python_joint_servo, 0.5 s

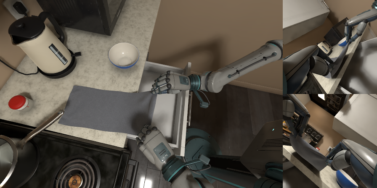R joints 121 10 63 95 -17 31 -54, 570 241 1010, 47 60 -65, 40 51 76, 0, tips 15 42 123, 21 53 121, 4 49 124, -13 47 120, -28 49 106. L joints 106 114 96 133 -88 -51 36, 478 369 1011, 51 -5 -86, -85 6 -52, 0, tips 17 -46 122, 21 -61 122, 3 -49 124, -13 -49 120, -28 -51 106. Torso joints 672. Camera 461 439 1480, 27 -29 -92, -66 -75 5
right.servo_j([2.111, 0.173, 1.092, 1.661, -0.290, 0.536, -0.940])
right.gripper.move(0.000)
right.move_thumb(0.015, 0.042, 0.123)
right.move_index(0.021, 0.053, 0.121)
right.move_middle(0.004, 0.049, 0.124)
right.move_ring(-0.013, 0.047, 0.120)
right.move_little(-0.028, 0.049, 0.106)
left.servo_j([1.855, 1.983, 1.671, 2.321, -1.538, -0.898, 0.624])
left.gripper.move(0.000)
left.move_thumb(0.017, -0.046, 0.122)
left.move_index(0.021, -0.061, 0.122)
left.move_middle(0.003, -0.049, 0.124)
left.move_ring(-0.013, -0.049, 0.120)
left.move_little(-0.028, -0.051, 0.106)
torso.move(0.672)

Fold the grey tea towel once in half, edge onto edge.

right.servo_j([2.296, 0.329, 1.083, 1.902, -0.184, 0.559, -0.973])
right.move_thumb(0.017, 0.063, 0.113)
right.move_index(0.020, 0.043, 0.117)
right.move_middle(0.005, 0.041, 0.120)
left.servo_j([1.904, 1.973, 1.867, 2.400, -1.297, -1.170, 0.745])
left.move_thumb(0.017, -0.062, 0.113)
left.move_index(0.020, -0.052, 0.120)
left.move_middle(0.004, -0.042, 0.121)
left.move_little(-0.028, -0.051, 0.107)
